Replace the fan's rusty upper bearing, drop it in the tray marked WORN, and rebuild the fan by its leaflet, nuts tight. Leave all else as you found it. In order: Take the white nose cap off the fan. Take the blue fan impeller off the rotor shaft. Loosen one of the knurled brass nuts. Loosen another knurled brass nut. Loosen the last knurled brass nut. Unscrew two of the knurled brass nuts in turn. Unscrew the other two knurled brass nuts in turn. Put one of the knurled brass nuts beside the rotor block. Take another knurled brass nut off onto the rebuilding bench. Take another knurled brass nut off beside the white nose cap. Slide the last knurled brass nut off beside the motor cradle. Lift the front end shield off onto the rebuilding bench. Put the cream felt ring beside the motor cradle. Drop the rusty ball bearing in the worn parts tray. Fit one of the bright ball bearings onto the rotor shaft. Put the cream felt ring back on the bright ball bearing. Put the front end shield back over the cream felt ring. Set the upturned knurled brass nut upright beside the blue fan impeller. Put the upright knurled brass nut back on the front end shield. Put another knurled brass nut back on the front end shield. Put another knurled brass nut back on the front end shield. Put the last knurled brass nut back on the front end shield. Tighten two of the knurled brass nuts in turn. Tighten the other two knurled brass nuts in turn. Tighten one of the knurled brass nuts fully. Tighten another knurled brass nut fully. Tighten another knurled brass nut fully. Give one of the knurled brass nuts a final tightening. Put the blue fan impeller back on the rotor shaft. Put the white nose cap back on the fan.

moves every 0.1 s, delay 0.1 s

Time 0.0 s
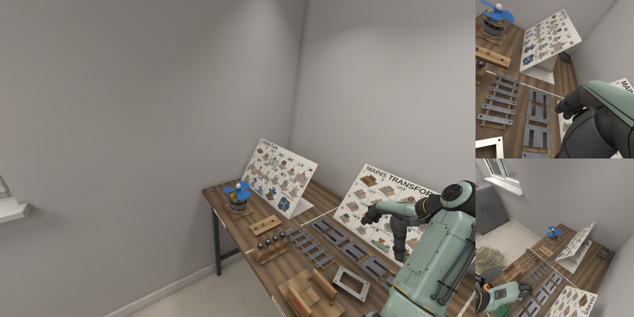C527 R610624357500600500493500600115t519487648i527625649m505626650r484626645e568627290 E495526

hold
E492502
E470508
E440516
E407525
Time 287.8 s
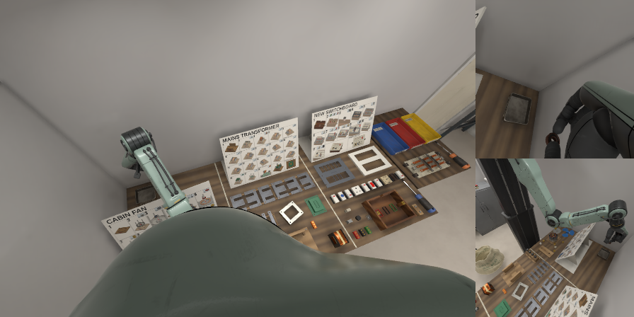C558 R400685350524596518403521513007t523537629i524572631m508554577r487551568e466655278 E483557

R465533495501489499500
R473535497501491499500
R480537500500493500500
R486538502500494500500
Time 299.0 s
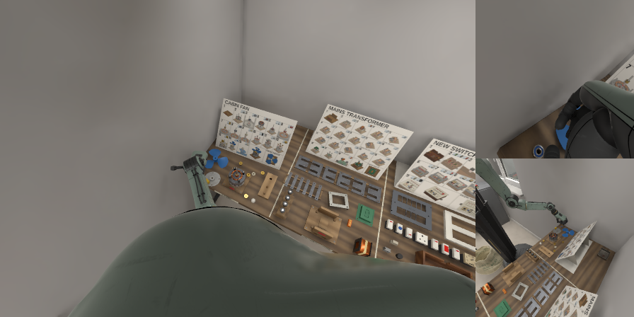C558 R443738384491600500506501600015t522532629i523581630m508553589r487549580e481659275 E483557

R500514500
hold
R500501500
R500500500
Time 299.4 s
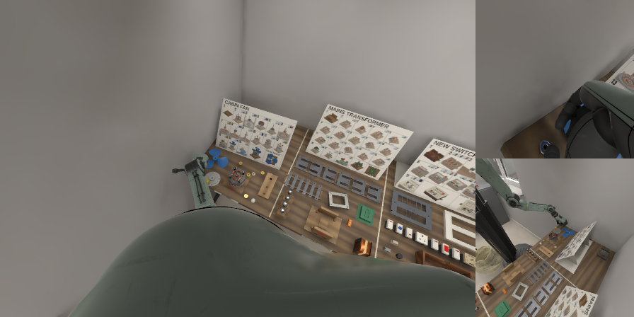C558 R443744384490600501506500600015t522532629i523581630m508553589r487549580e480658277 E483557

hold
R500501500
R500508499
R500515499
R500517499
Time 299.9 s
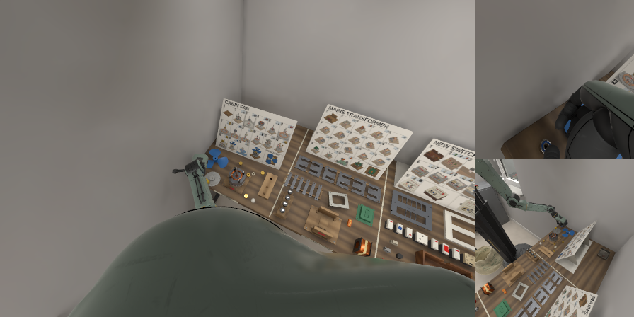C558 R443745384490600501506500600015t522532629i523581630m508553589r487549580e480658278 E483557

R500514500
R500509500
hold
hold
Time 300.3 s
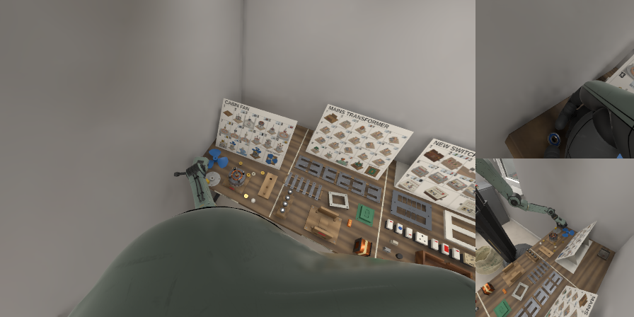C558 R443751384490600501506500600015t522532629i523581630m508553589r487549580e479657281 E483557

Rt500502500i500499500
Rt500505500i500495500
hold
Ri501495500
Ri501495500
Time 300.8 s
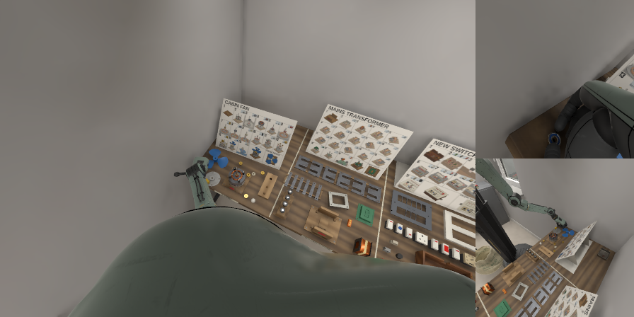C558 R443751384490600501506500600010t522536629i523577631m508553589r487549580e479657281 E483557

Rt500501500i501495500
Rt500502500i500495500
Rt500499499i500499499
Rt500501498i500498498m500500497r500500497
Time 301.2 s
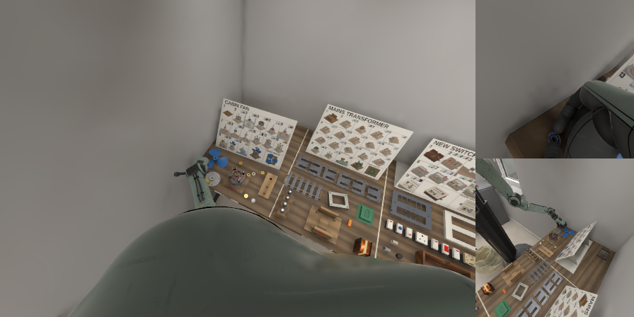C558 R443751384490600501506500600007t522537629i524573631m508553589r487549580e479657281 E483557

Rt500502498m500499496r500500496
Rt500504499i500497499
Ri501496499m500500496r500500497
Rm500500496r500500497
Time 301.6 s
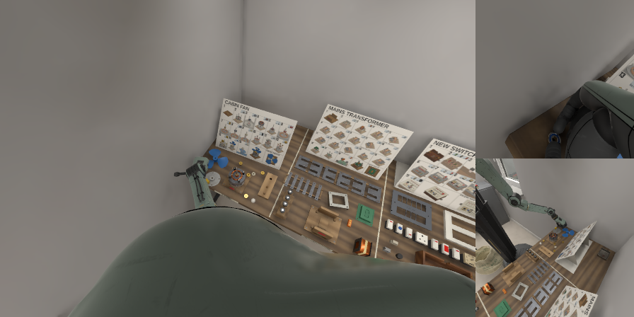C558 R443751384490600501506500600006t522537628i524572630m508552586r487549576e479657281 E483557

Rt501504499m500500496r500500497
Ri501495498m500500496r500500497
R501500500m500500496r500501497
R503492499
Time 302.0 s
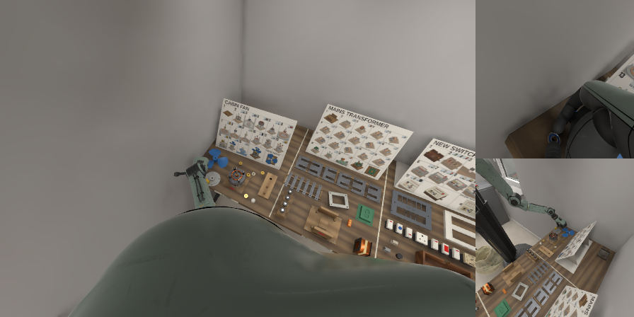C558 R443751384490600501506500600006t523537628i524572631m508552581r487549573e479657281 E483557

R506483498500501500500m500501497r500501497
R518477496500504500500
R531474492500507500500
R539471490500509500500t500505498i500496498m500501498r500501498
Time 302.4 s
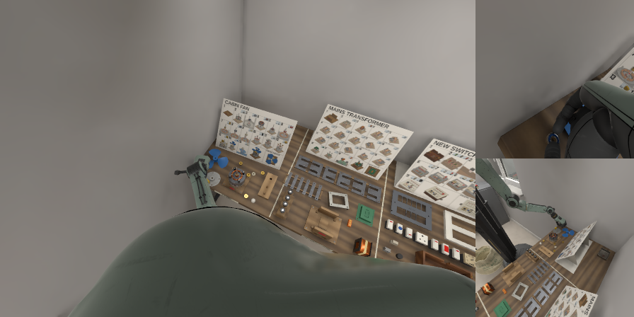C558 R447745383490600501509500600007t523537629i525572631m508553577r487550569e482659275 E483557

R543469490500510500500
R545468490500510500500
R545468489499510499500
R544468489499510499500
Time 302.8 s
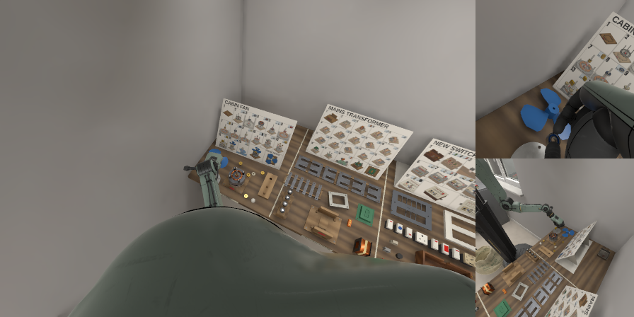C558 R465731378490599503523499597007t523537629i524572630m508554575r487551567e489663263 E483557

R544468490500510499500
R545468490499510499500
R545468490499510499500
R539475491499509499500
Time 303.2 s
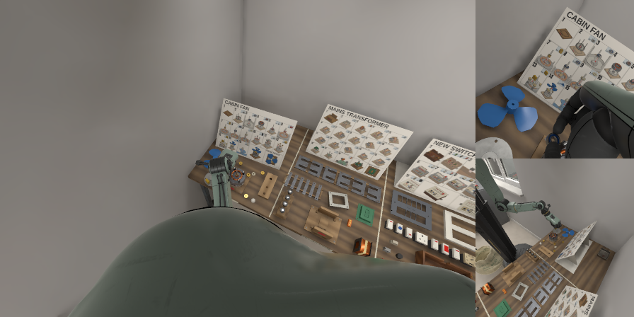C558 R485717373491599504537500593007t523537629i524572630m508554575r487551567e492665256 E483557

R531485493499507499500
R519495496500505499500
R507503499
R501506500
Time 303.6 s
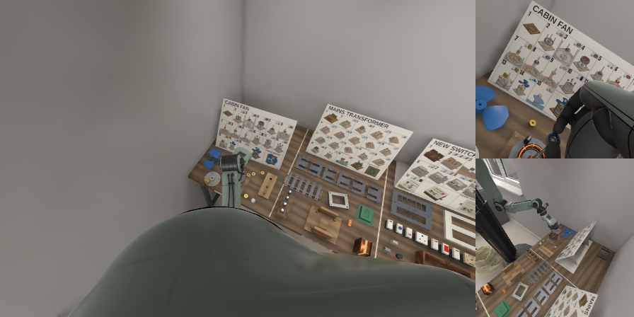C558 R498709370491599505547500588007t523537629i524572630m508554575r487551567e494665253 E483557

hold
hold
R500503501
R500507501
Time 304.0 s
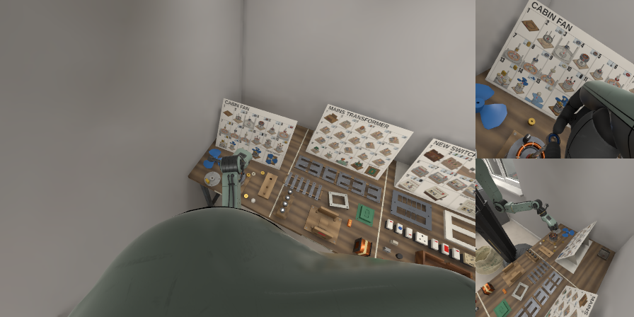C558 R498711370492600505548500588007t523537629i524572630m508554575r487551567e494665253 E483557

R500509500
R500509500
R500505500
hold
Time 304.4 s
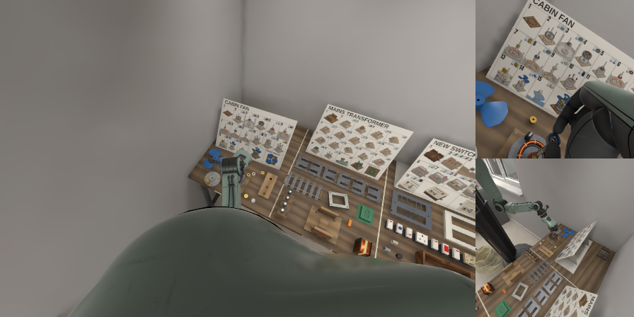C558 R498714370492600505548500588007t523537629i524572630m508554575r487551567e494665253 E483557

hold
R500510500
R500520499
R500519499
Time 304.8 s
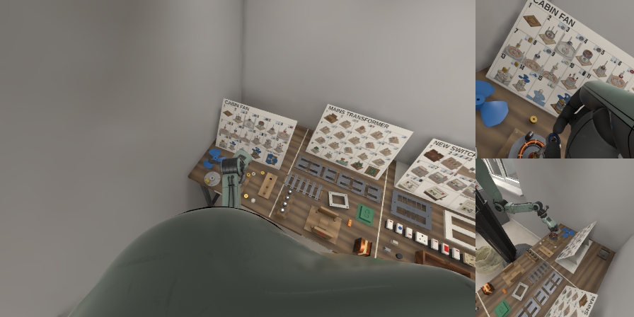C558 R498716370492600505548500588007t523537629i524572630m508554575r487551567e494665253 E483557

R500515500
R500515500
R500516500
R500514500
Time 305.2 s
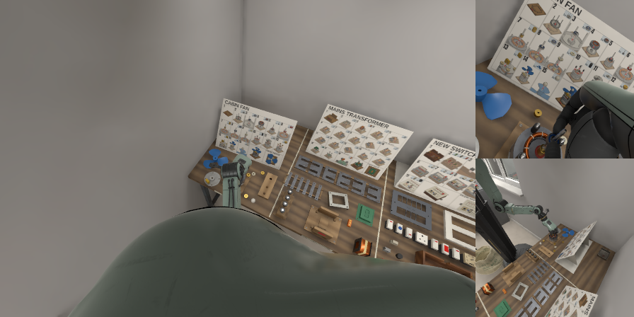C558 R498724370492600505548500588007t523537629i524572630m508554575r487551567e494665252 E483557

R500511500
R500509500
R500508500
R500504500
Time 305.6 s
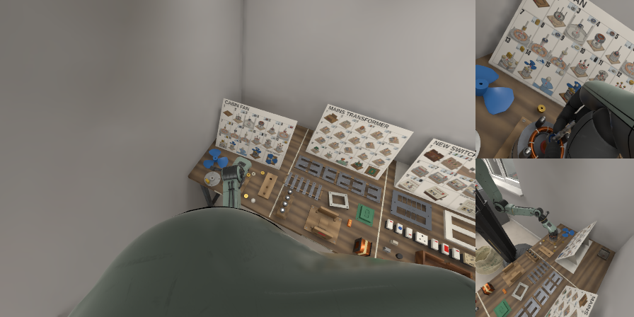C558 R498730370492600505548500588007t523537629i524572630m508554575r487551567e494665253 E483557

hold
hold
Rt500503499i501497499r500501500
Rt500501500i500499500
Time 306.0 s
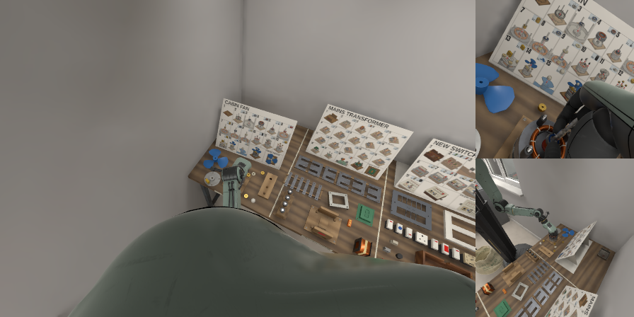C558 R498731370492600505548500588007t523537629i524572630m508554575r487551567e494665253 E483557

Rt500499500i500501500r500499500
Rr500499500
Rt500498500i500502500
Rt500497500i499505500m500499504r500499503
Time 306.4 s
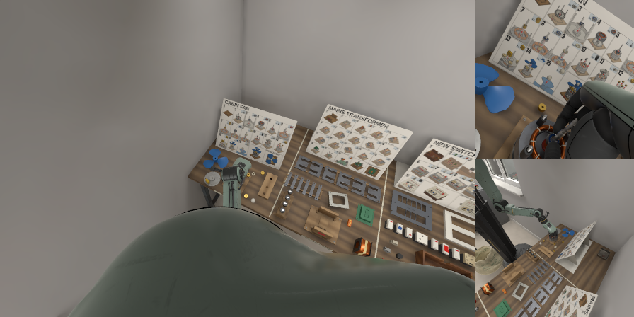C558 R498731370492600505548500588008t523536629i524572631m508554575r487551567e494665253 E483557

Rt500494501i499508500m500498508r500499506
Rt500496500m500499510r500499506
Rt500498500m500499509r500499507
Rm500500506r500499506
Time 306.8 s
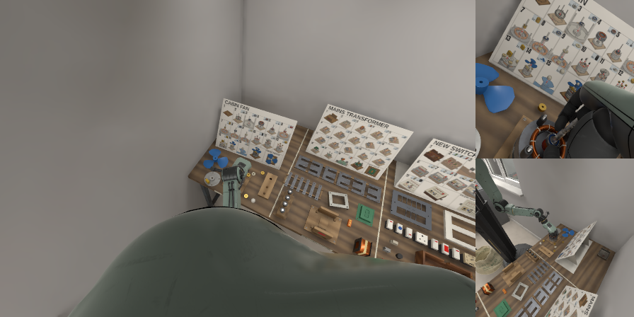C558 R498731370492600505548500588015t523532629i523579631m508552583r487549572e494665253 E483557

Rm500500504r500499505
Rr500500503
R500497500
R500486500
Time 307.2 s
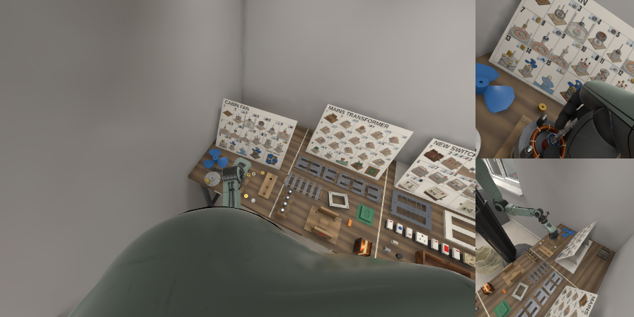C558 R498731370492600505548500588016t523532629i523581631m508552589r487548579e494665253 E483557

R500474500
R500467500
R500466500499499500500
R504472502499493500500
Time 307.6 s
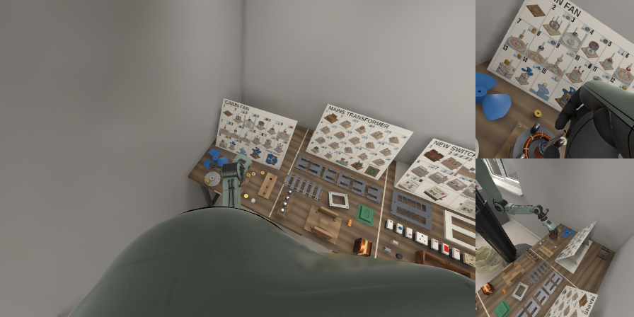C558 R498721370492600505548499588016t523532629i523581631m508552589r487549579e494665252 E483557

R509481505500487500500
R514494508500482501500
R517505509499478501500
R518510509500477500500t500501500
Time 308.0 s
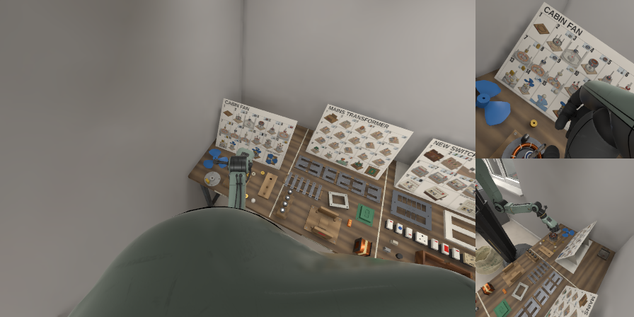C558 R502713372491600503531500595016t523532629i523581631m508552589r487549579e495665255 E483557

R517511509501476500500
R517511508500476500500
R517511508500475500500
R516512508500474500500
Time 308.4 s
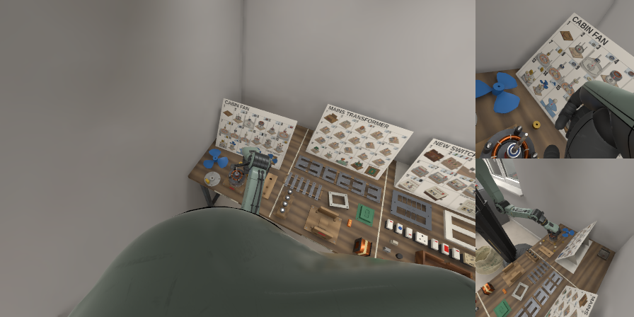C558 R509718375490600499495500600015t523532629i523581631m508552589r487549579e500663263 E483557

R515513508500473500500
R514515508500473500500
R513517507500476500500
R512520506500483500500
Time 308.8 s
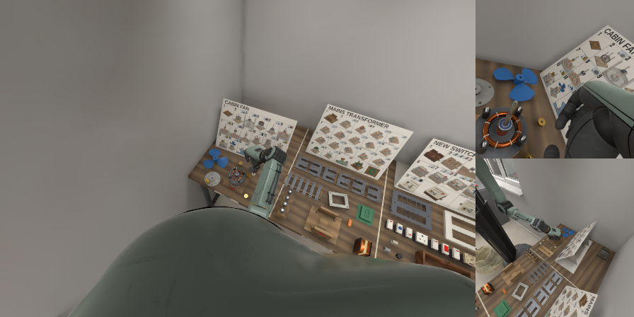C558 R516724379491600495455500589015t523532629i523581631m508552589r487549579e508659277 E483557

R510523504500490500500
R508525503
R506527503501499499500
R504529502
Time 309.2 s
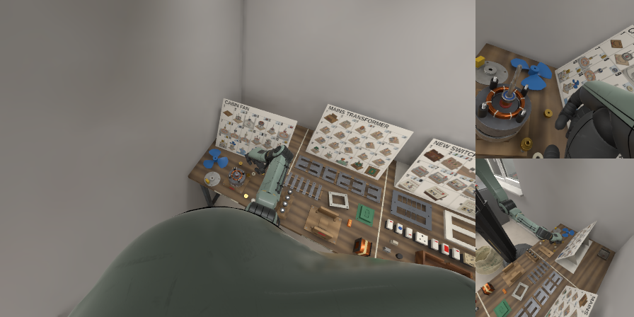C558 R520734381492599494440500580015t523532629i523581631m508552589r487549579e514652288 E483557

R502526501
R501518500
R500509500
R500503499
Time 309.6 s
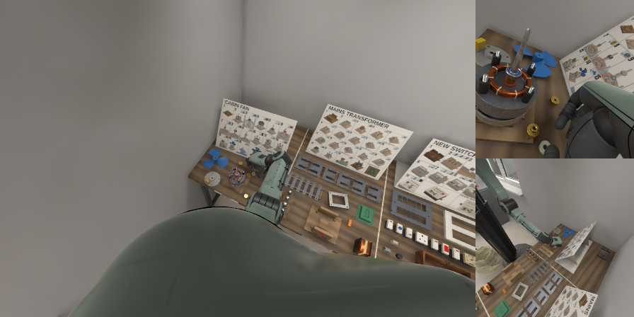C558 R522745381492600494440500580015t523532629i523581631m508552589r487549579e517648294 E483557

hold
R500500500
hold
hold
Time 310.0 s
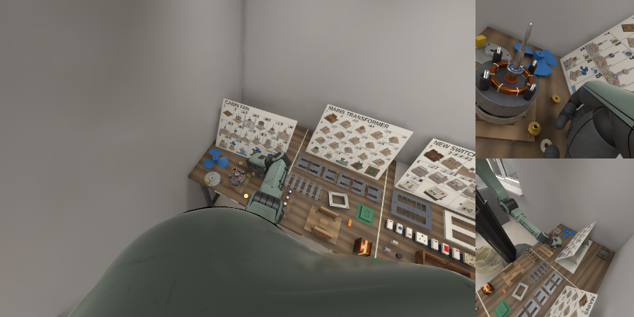C558 R522745381493600494440500580015t523532629i523581631m508552589r487549579e518648294 E483557

R500507500
R500514500
R500514501
R500511500
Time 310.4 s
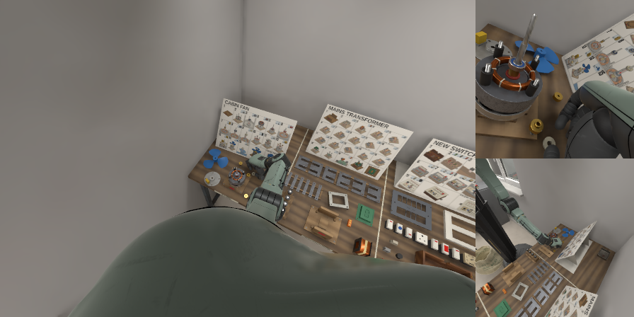C558 R522749381493600494440500580015t523532629i523581631m508552589r487549579e519645298 E483557

R500506500
hold
R500499500500500500500
Rt499501500i500498500
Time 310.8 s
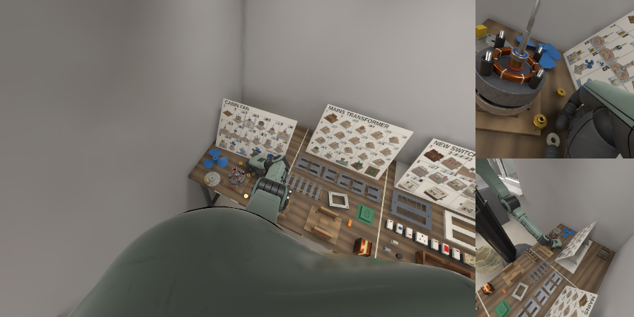C558 R522752381493600494440500580015t523532629i523580631m508552589r487549579e521641302 E483557

R500500500t500504500i501495500
hold
Rt500504500i501495500
Ri500495500
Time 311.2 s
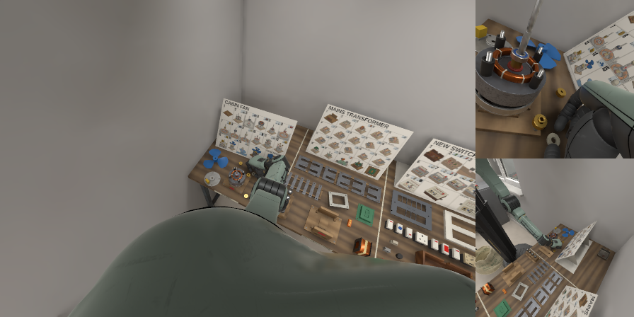C558 R522752381492600494440500580010t523535629i524577631m508552589r487549579e521641302 E483557

Ri500495500
Rt500502500i500495500
Rt500503500i501495500
Rt500499499i500499499
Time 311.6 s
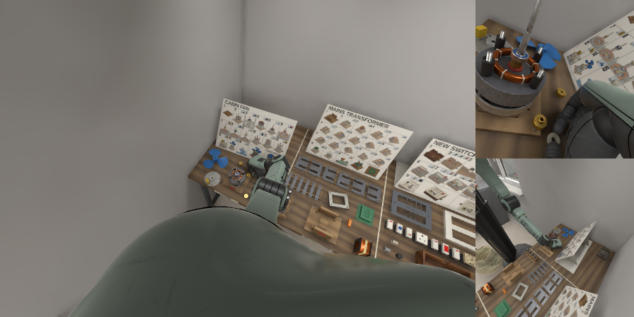C558 R522752381492600494440500580006t522537629i524572631m508552589r487549579e521641302 E483557

Rt500502498i500497498m500500499r500500499
Rt500504497i500496497m500500496r500500496
hold
Ri501496498m500500496r500500496
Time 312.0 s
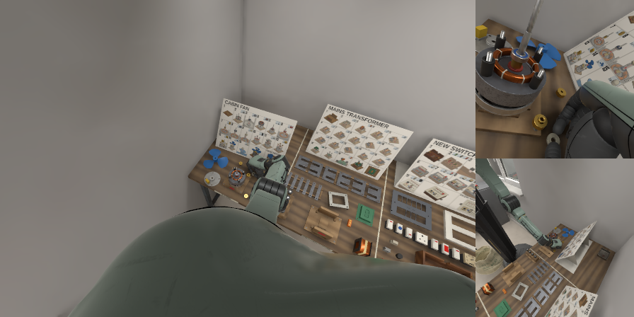C558 R522752381492600494440500580006t522537629i524571630m508552588r487549578e521641302 E483557

R500499500m500500496r500500497
R500494500m500500496r500500497
R500488500m500500496r500500497
R499485499m500500496r500501497
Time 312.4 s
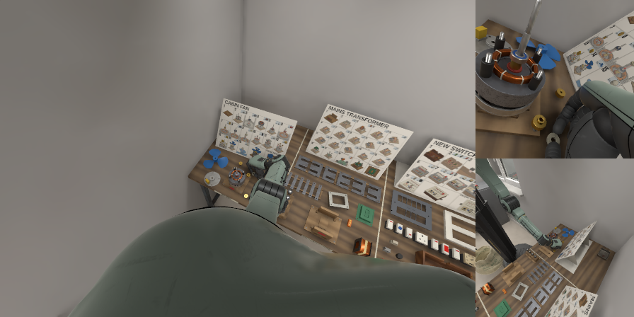C558 R522751381493600494440500580006t522537629i524571631m508552583r487549573e520643300 E483557

R497481499
R494476498500498501500m500500497r500501497
R492472497500497500500
R491471496500496500500m500501498r500501498
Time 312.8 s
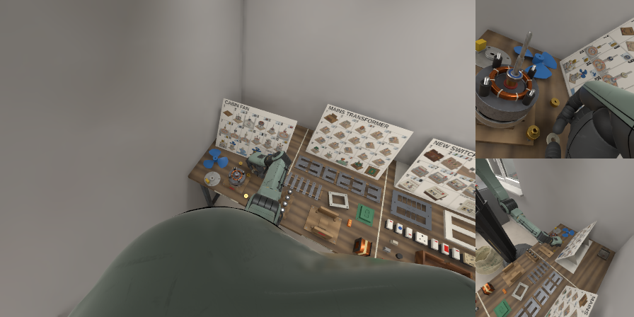C558 R521742381492600494439500579006t522537629i524571631m508553578r487550570e516650291 E483557

R483466492499491500500
R473460488499485501500m500501498r500502499
R466457486499482501500
R464457485499481501500
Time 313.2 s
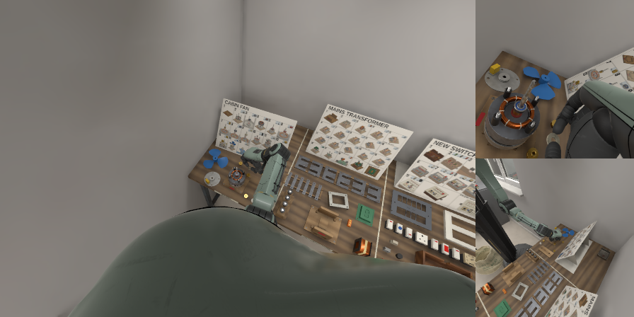C558 R513727377494600494429500571006t522537629i524571631m508554576r487551568e511655284 E483557

R466463486499483501500
R471473488499485501500
R482488492499490501500
R493502497
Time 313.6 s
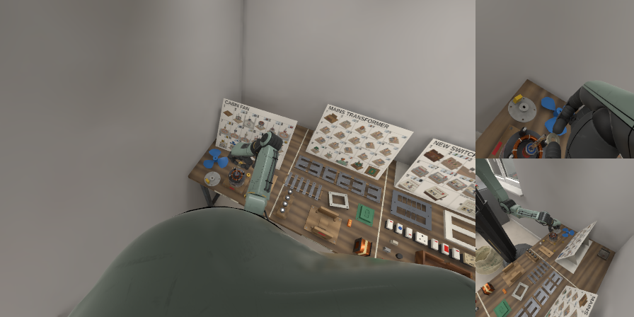C558 R499711371496600493414500551006t522537629i524571631m508554575r487552568e506657282 E483557

R498506500
hold
R500500500
hold
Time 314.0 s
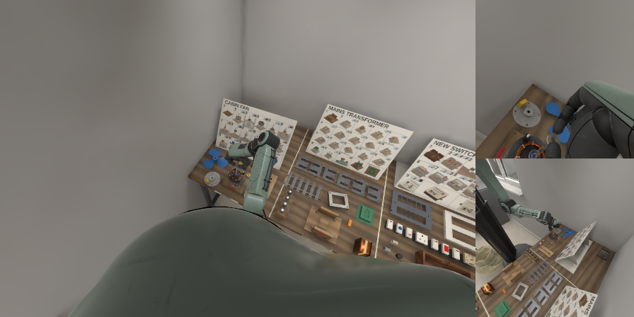C558 R497711371495600492412500548006t522537629i524571631m508554575r487552568e506656283 E483557

hold
R500503500
R500507500
R500509500
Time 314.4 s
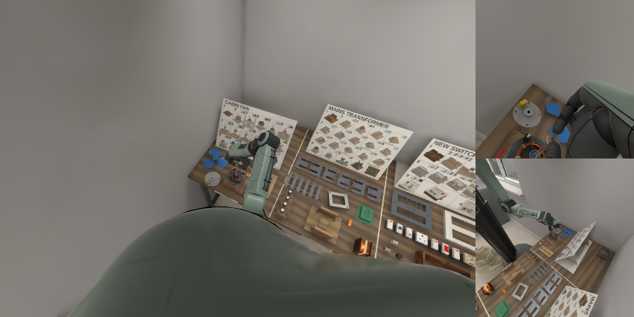C558 R497712371495600492412500548006t522537629i524571631m508554575r487552568e506656283 E483557

R500509500
R500506500
R500502500
hold
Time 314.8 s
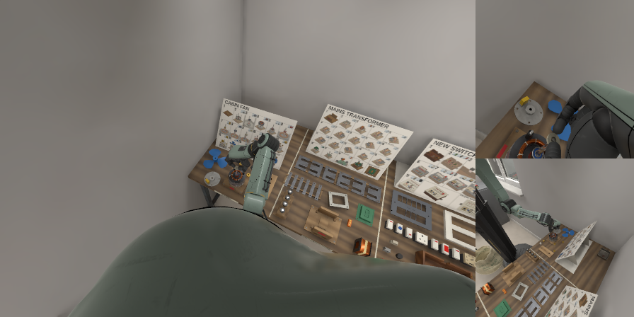C558 R497715371495600491412500548006t522537629i524571631m508554575r487552568e506656283 E483557

hold
R500511500
R500522500
R500521499
R500516500
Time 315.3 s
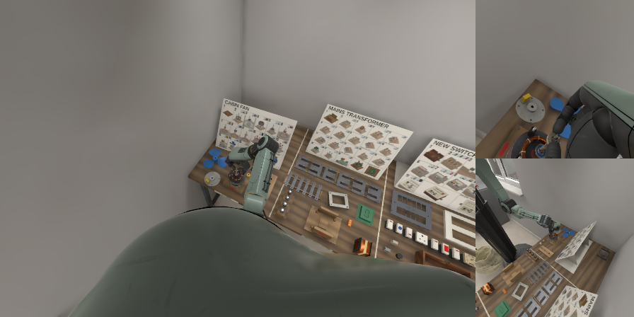C558 R497720371495599491412500548006t522537629i524571631m508554575r487552568e506656283 E483557

R500514500
R499514500
R500513500
R500510500
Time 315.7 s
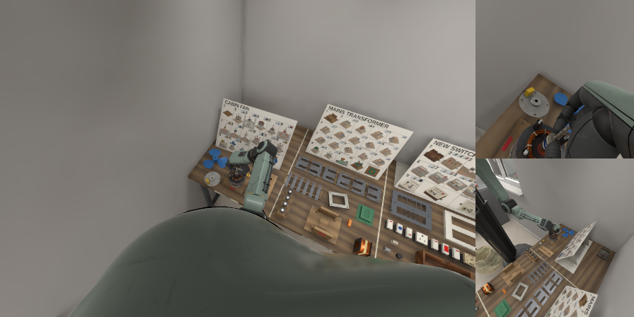C558 R497727371495599491412500548006t522537629i524571631m508554575r487552568e506656284 E483557

hold
hold
hold
hold
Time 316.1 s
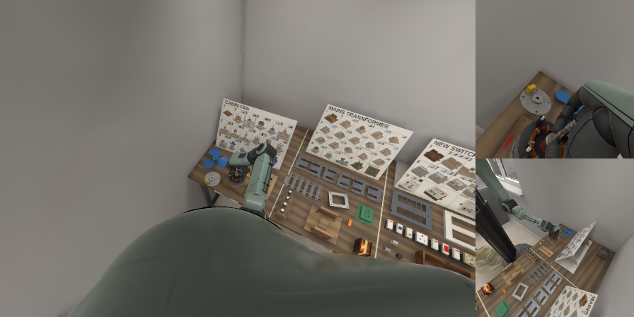C558 R497730370495600492412500548006t522537629i524571630m508554575r487552568e506655284 E483557

Rt501503499i500496499
Rt500501500i500499500
Rt500499500i500501500
hold
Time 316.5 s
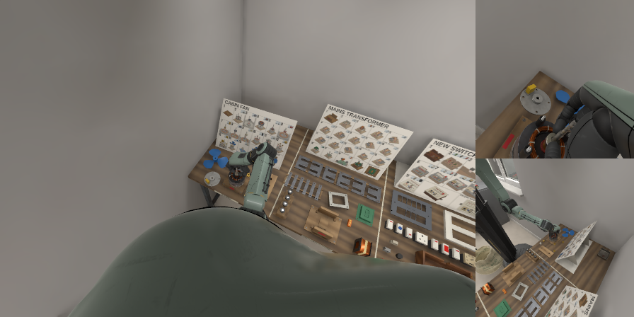C558 R497730371495600492412500548006t523537629i524571631m508554575r487552568e506656284 E483557

Rt500499500i500502500
Rt500497500i499506500m500499505r500498504
Rt500495500i499508500m500499507r500499506
Rt500496500m500501509r500499506
